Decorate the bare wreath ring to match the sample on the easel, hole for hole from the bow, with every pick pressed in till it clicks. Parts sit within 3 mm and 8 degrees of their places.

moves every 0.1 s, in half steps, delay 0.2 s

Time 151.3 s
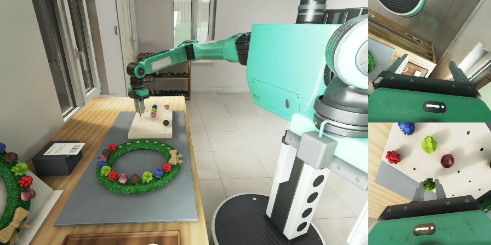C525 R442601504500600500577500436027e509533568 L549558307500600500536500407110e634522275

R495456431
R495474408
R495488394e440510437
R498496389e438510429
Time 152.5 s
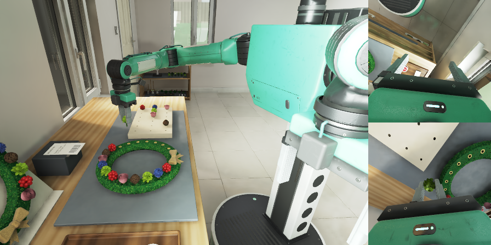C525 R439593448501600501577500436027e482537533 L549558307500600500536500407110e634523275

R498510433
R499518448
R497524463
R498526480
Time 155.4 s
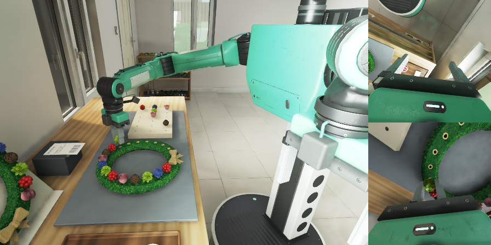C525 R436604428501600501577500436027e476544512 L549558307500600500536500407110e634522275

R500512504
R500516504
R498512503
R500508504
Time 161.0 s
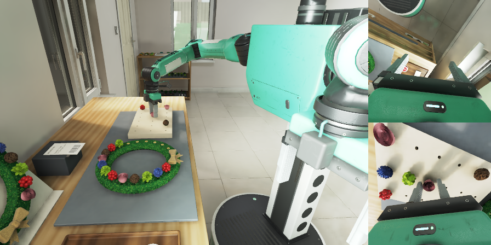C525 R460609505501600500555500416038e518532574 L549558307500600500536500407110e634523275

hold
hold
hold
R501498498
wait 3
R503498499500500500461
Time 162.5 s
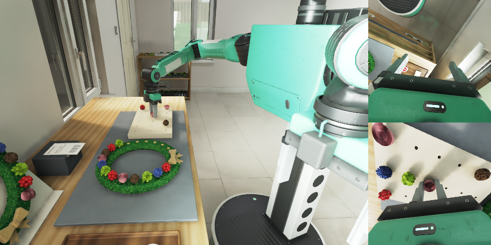C525 R460609505501600500555500416028e518532574 L549558307500600500536500407110e634523275

R502468501
R501460503
R498452499e499486502
R496446491
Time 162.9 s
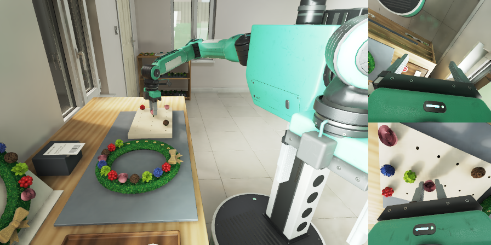C525 R460605505501600500555500416028e518531575 L549558307500600500536500407110e634523275

R494448468
R492460444
R485476421
R481490409
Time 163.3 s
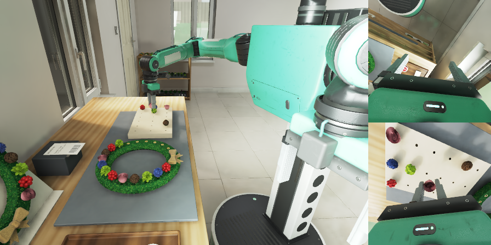C525 R459595501501600500555500416028e517529574 L549558307500600500536500407110e634523275

R480496403
R479498400
R478498398
R479498396
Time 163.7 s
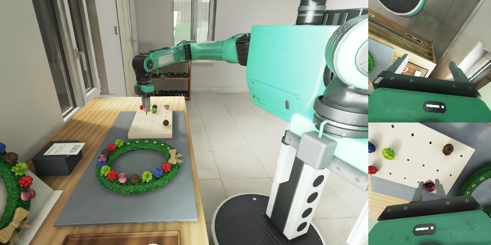C525 R454593482501600500555500416028e504533563 L549558307500600500536500407110e634523275

R480498399e439512416
R482498402
R483498410
R483498417
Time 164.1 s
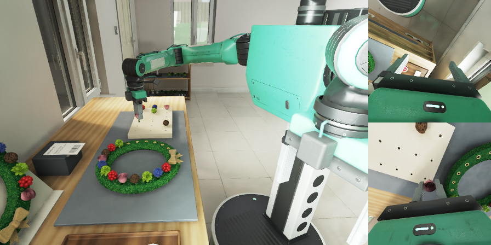C525 R449593457501600500555500416028e487538542 L549558307500600500536500407110e634523275

R485502425
R487508433
R490516447
R492522460
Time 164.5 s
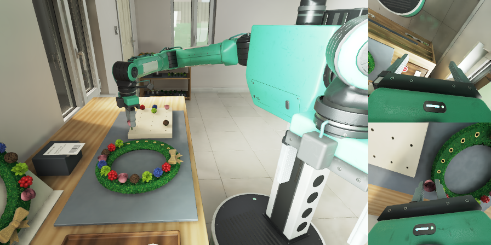C525 R446593443501600500555500416028e481540530 L549558307500600500536500407110e634523275

R496526476
R499526490
R500516500
R501504503
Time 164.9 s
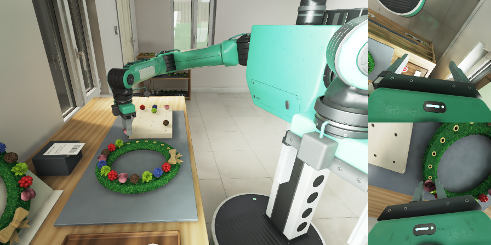C525 R444598435501600500555500416028e479542521 L549558307500600500536500407110e634523275

hold
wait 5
R502500504
hold
hold
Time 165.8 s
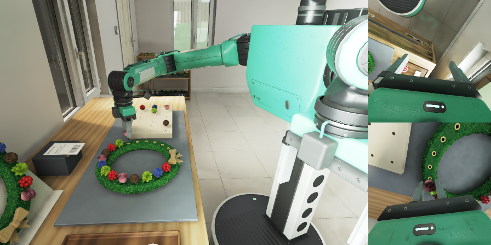C525 R444600435501600500555500416028e479543521 L549558307500600500536500407110e634523275

hold
R500500500
R500502500
R500506500
R500508500
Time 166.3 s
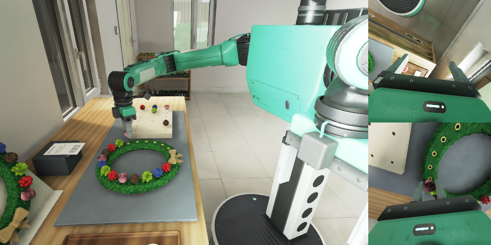C525 R444600435501600500555500416028e479543521 L549558307500600500536500407110e634523275

R501508498
R501508498
R502508501e499498495
R501508503
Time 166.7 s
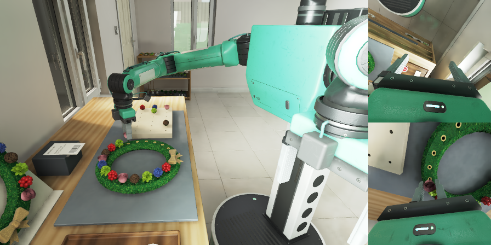C525 R444602434501600500555500416028e479544521 L549558307500600500536500407110e634523275

R501508503
R501510503
R501508503
R501510503
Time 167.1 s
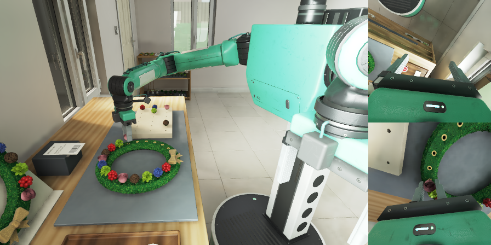C525 R444604434501600500555500416028e479545521 L549558307500600500536500407110e634522275

R499510502
R499510502
R501508503
R501506503
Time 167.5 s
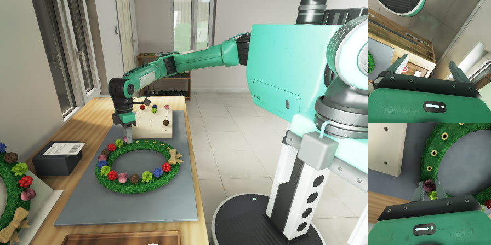C525 R443606434501600500555500416028e479545520 L549558307500600500536500407110e634522275

R501506503
R501504503
R501504503
hold
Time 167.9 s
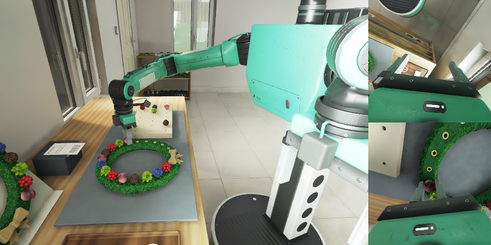C525 R443608434501600500555499416028e479546520 L549558307500600500536500407110e634522275

hold
R501498503
R501494503
hold
R501494503
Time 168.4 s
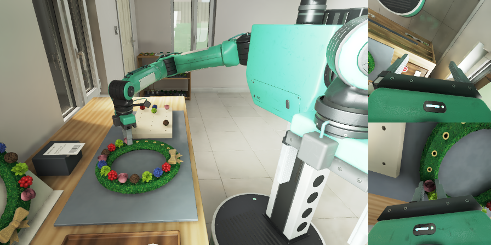C525 R443608434501600500555499416028e479546520 L549558307500600500536500407110e634522275

R501496503502500501500
hold
hold
hold
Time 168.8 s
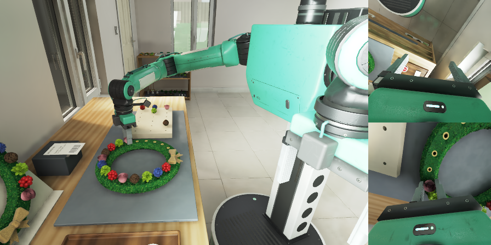C525 R443607434501600500555500416028e479546520 L549558307500600500536500407110e634522275

hold
R502498504500500500515
R502498504500500500511
R502498501
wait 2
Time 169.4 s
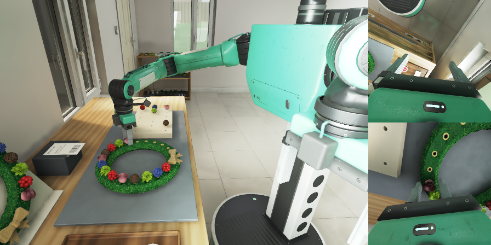C525 R443607434501600500555499416043e479546521 L549558307500600500536500407110e634522275

hold
R501488503
R501476503
R501462503
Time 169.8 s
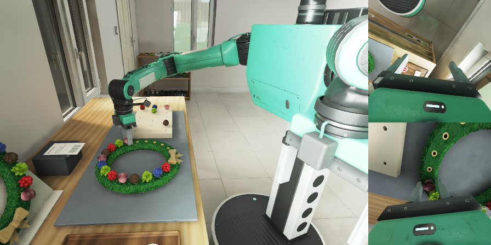C525 R443607434501600500555500416039e479546520 L549558307500600500536500407110e634522275

R503456507500502500500
R504452524500504500500
R510458546500506500500
R511474570500506500500
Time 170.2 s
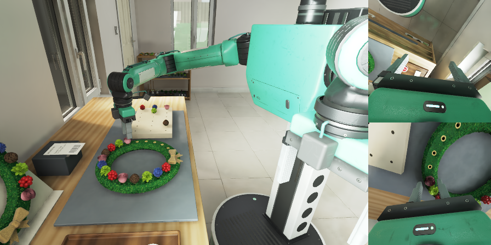C525 R443600435501600500554500416039e479543521 L549558307500600500536500407110e634522275

R512488587500508500500e529484572
R515496598500508500500e537484581
R516500604500508500500e544486585
R517502606500508500500
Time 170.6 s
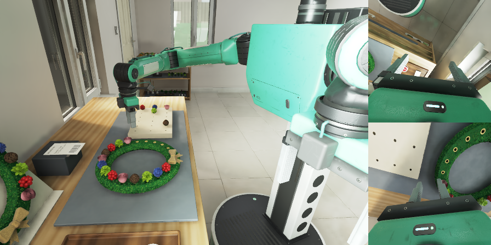C525 R446595450500600500550500413039e483540533 L549558307500600500536500407110e634522275

R514500607500508500500
R515498605501508498500
R517496606501510498500
R517496606500510500500
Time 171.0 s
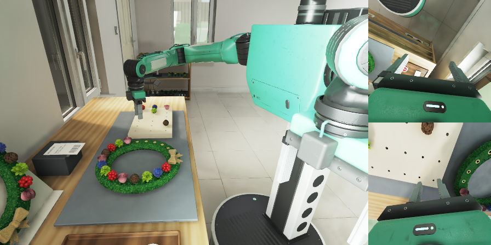C525 R449595472500600500545500411039e494537551 L549558307500600500536500407110e634522275

R517496606500508500500
R517496606500508500500
R517498606500508500500
R516498604500508500500
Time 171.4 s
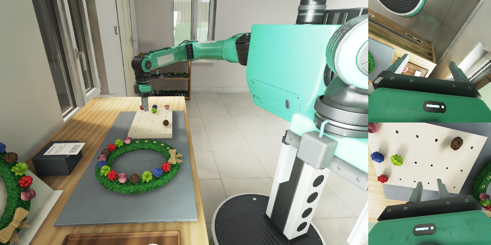C525 R452595495500600500539500408039e508533566 L549558307500600500536500407110e634522275

R516498601501508498500
R518498598501508498500
R519504589500508500500
R515518575502508501500
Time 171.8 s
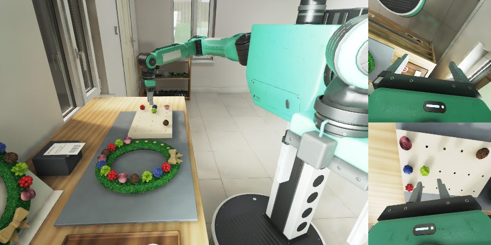C525 R455595516501600500533500406039e522527577 L549558307500600500536500407110e634522275

R511532558502506501500
R505544534500504500500
R503548514
R502542504
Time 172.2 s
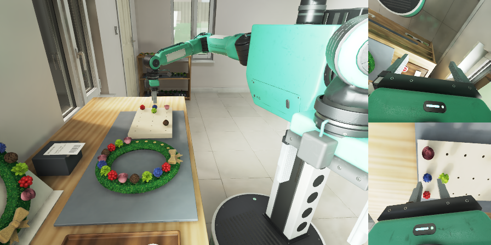C525 R458600531501600500529500404039e532523582 L549558307500600500536500407110e634522275

R502532501
R503522499
R503514499
R502506501
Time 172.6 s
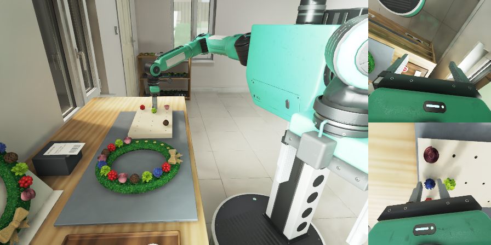C525 R458609532501600500528500404039e531524582 L549558307500600500536500407110e634522275

hold
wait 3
R501498498
R502498497
hold
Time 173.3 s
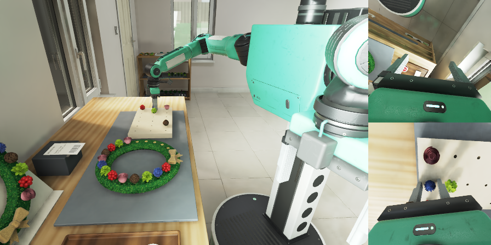C525 R458610532501600500528500404039e531524582 L549558307500600500536500407110e634522275

hold
hold
R502498501500502500461
hold
R502498501500500500500
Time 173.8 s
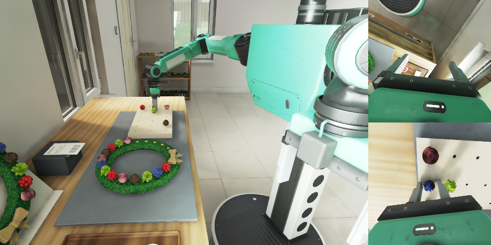C525 R458610531501600500528500404039e531525582 L549558307500600500536500407110e634522275

hold
hold
hold
R503490499
R503480499
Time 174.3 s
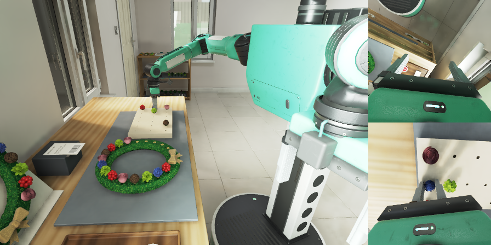C525 R458610532501600500528500404028e531525582 L549558307500600500536500407110e634522275

R500468500
R501462498
R502452497
R502446492
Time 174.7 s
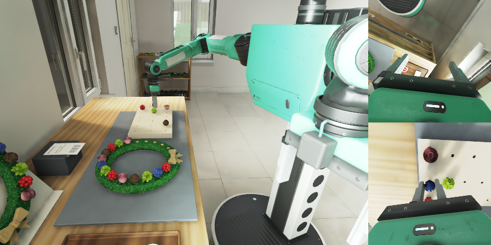C525 R458604532501600500528500404028e532523582 L549558307500600500536500407110e634522275

R499448471
R498458445
R495474420
R495488405e439522470
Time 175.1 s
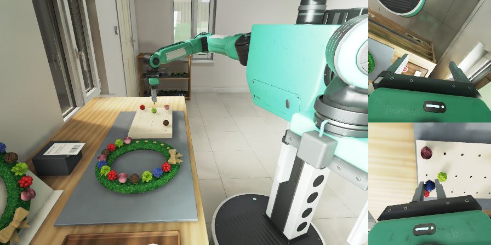C525 R458595527500600500528500404028e532523582 L549558307500600500536500407110e634522275

R495496396e432522461
R496498395
R501500395
R499500394
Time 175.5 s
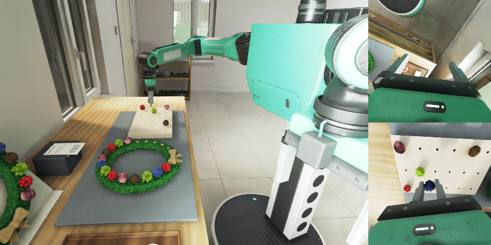C525 R456593505501600500528500404028e517529574 L549558307500600500536500407110e634522275

R496498395e429522440
R496496395
R495496396
R495500396
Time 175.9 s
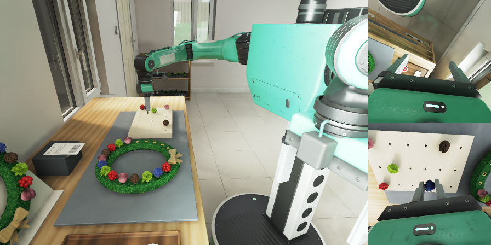C525 R455593485501600500528500404028e507533565 L549558307500600500536500407110e634522275

R494500398
R495496401
R495496408e449510422
R496498415
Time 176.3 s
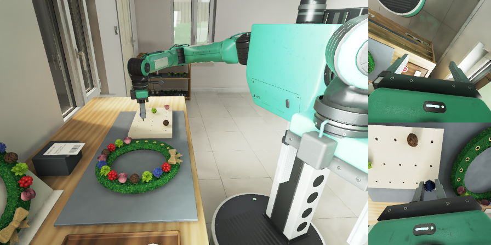C525 R454593463501600500528500404028e493538550 L549558307500600500536500407110e634522275

R495502424
R495508431
R498518445
R502524459
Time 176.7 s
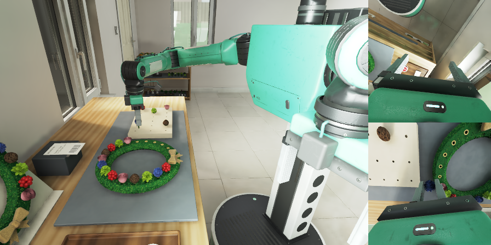C525 R452593444501600500528500404028e482541532 L549558307500600500536500407110e634523275

R502526478
R500524493
R499516502
hold
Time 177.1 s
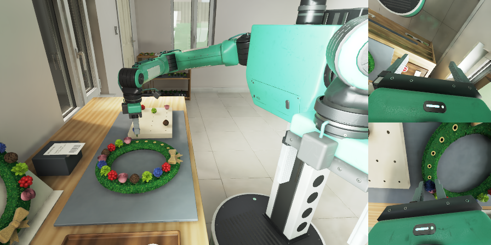C525 R452598438501600500528500404028e481543527 L549558307500600500536500407110e634523275

hold
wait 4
R502498504
hold
R501498503
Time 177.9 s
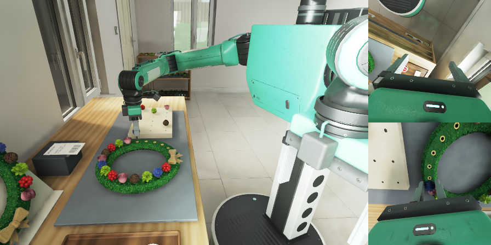C525 R452600438501600500528500404028e481544526 L549558307500600500536500407110e634523275

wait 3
R502502501
R502506501
R501510503
R499510502
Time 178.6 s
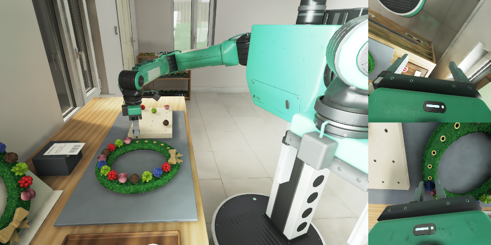C525 R452600438501600500528500404028e481544527 L549558307500600500536500407110e634523275

R499510502
R502510501
R502508501
R502508501
